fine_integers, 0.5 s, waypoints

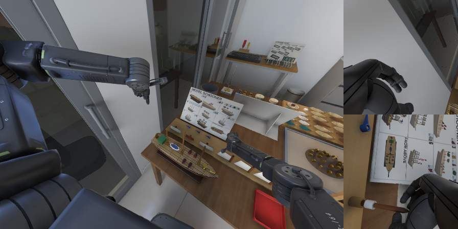R 695 -214 842, 32 -58 -75, 90 43 6, 10, tips 14 23 90, 15 55 91, 6 37 62, -8 34 55, -18 33 49. L 490 288 1202, 8 -1 -100, -74 -67 -5, 26, tips 12 -21 104, 19 -59 106, 6 -59 105, -8 -34 55, -18 -33 50. Base. Camera 132 30 1516, 67 26 -69, 35 -94 0
69472,-21370,84246,13409,20729,-4330,1001,1438,2348,9050,1467,5520,9145,561,3698,6240,-805,3414,5503,-1827,3345,4917,48957,28779,120158,-28509,12574,-1284,2570,1215,-2058,10434,1950,-5894,10581,572,-5882,10500,-846,-3428,5508,-1817,-3295,4999,0,0,0

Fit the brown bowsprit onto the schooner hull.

69688,-21688,84224,13408,20732,-4328,314,1438,2847,9050,1467,5021,9145,561,3702,6255,-805,3415,5435,-1724,3246,4995,48964,28780,120153,-28500,12571,-1277,2571,1137,-1967,10421,1948,-5897,10580,570,-5886,10497,-846,-3423,5448,-1798,-3296,5001,6,3,-7
